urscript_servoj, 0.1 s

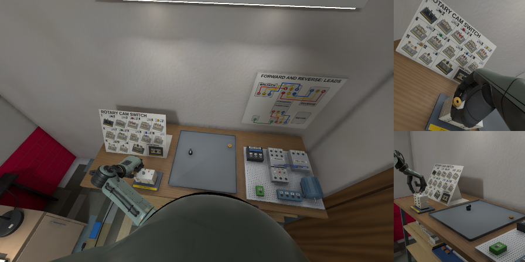R joints -66 12 90 -35 -90 69, 391 428 110, 0 -1 -100, 99 -12 0, 30, tips 19 32 148, 30 80 150, 8 81 150, -13 48 79. Torso joints 843. Base. Camera 103 16 952, 60 13 -79, 21 -98 0
servoj([-1.1540, 0.2113, 1.5774, -0.6110, -1.5752, 1.1981])
rq_move(189)
set_thumb([0.019, 0.032, 0.148])
set_index([0.030, 0.080, 0.150])
set_middle([0.008, 0.081, 0.150])
set_ring([-0.013, 0.048, 0.079])
set_torso([0.843])
set_base([0.000, 0.000, 0.0000])

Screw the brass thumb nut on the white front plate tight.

servoj([-1.1346, 0.1626, 1.6391, -0.5699, -1.4845, 1.0613])
set_thumb([0.019, 0.031, 0.148])
set_index([0.030, 0.080, 0.149])
set_middle([0.008, 0.080, 0.150])
set_ring([-0.013, 0.049, 0.078])
